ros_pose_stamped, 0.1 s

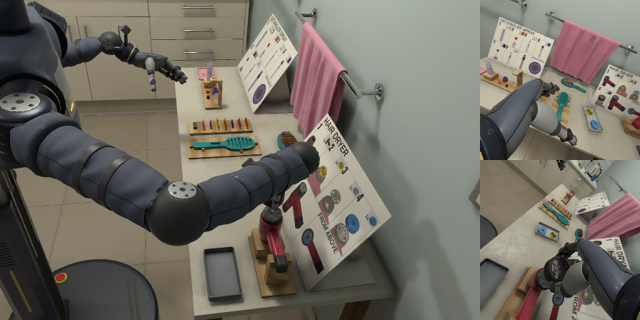R 565 -225 208, 0 0 -100, 16 99 0, 52, tips 15 12 124, 24 79 125, 7 80 125, -11 43 56, -22 42 51. L 400 302 252, 34 -74 -58, -91 -42 0, 96, tips 15 12 123, 21 -106 124, 4 -106 125, -13 -107 122, -28 -104 102. Base. Camera 229 -886 909, 27 73 -63, 95 -30 6
right_pose: {position: {x: 0.5655, y: -0.2252, z: 0.2083}, orientation: {x: -0.080, y: -0.997, z: -0.001, w: 0.001}}
right_gripper: {position: 0.0521}
right_thumb: {thumb_x: 0.0148, thumb_y: 0.0123, thumb_z: 0.1244}
right_index: {index_x: 0.0241, index_y: 0.0791, index_z: 0.1254}
right_middle: {middle_x: 0.0065, middle_y: 0.0798, middle_z: 0.1248}
right_ring: {ring_x: -0.0105, ring_y: 0.0426, ring_z: 0.0560}
right_little: {little_x: -0.0221, little_y: 0.0415, little_z: 0.0513}
left_pose: {position: {x: 0.3995, y: 0.3017, z: 0.2522}, orientation: {x: 0.748, y: -0.478, z: 0.387, w: 0.248}}
left_gripper: {position: 0.0960}
left_thumb: {thumb_x: 0.0151, thumb_y: 0.0120, thumb_z: 0.1231}
left_index: {index_x: 0.0211, index_y: -0.1056, index_z: 0.1242}
left_middle: {middle_x: 0.0040, middle_y: -0.1062, middle_z: 0.1253}
left_ring: {ring_x: -0.0125, ring_y: -0.1069, ring_z: 0.1215}
left_little: {little_x: -0.0281, little_y: -0.1044, little_z: 0.1022}
base: {forward: 0.0000, left: 0.0000, turn_left: 0.000}

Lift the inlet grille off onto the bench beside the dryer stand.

right_pose: {position: {x: 0.5588, y: -0.1986, z: 0.2186}, orientation: {x: -0.150, y: -0.989, z: -0.001, w: 0.001}}
right_gripper: {position: 0.0372}
right_thumb: {thumb_x: 0.0178, thumb_y: 0.0384, thumb_z: 0.1194}
right_index: {index_x: 0.0223, index_y: 0.0665, index_z: 0.1234}
right_middle: {middle_x: 0.0063, middle_y: 0.0664, middle_z: 0.1218}
right_ring: {ring_x: -0.0107, ring_y: 0.0428, ring_z: 0.0556}
right_little: {little_x: -0.0215, little_y: 0.0411, little_z: 0.0516}
left_pose: {position: {x: 0.3991, y: 0.3018, z: 0.2525}, orientation: {x: 0.748, y: -0.478, z: 0.387, w: 0.248}}
base: {forward: -0.0001, left: 0.0000, turn_left: 0.000}
